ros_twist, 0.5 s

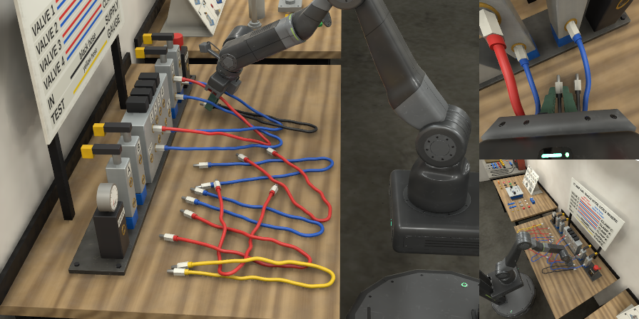R 663 -223 34, 43 -15 -89, -33 -94 0, 14. Base. Camera 302 1563 1025, 13 -83 -54, -99 -13 -5

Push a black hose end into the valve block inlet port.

twist: {linear: {x: -0.001, y: 0.000, z: 0.046}, angular: {x: 0.00, y: 0.00, z: 0.00}}
gripper: {position: 0.000}
cmd_vel: {linear: {x: 0.000, y: 0.000}, angular: {z: 0.000}}
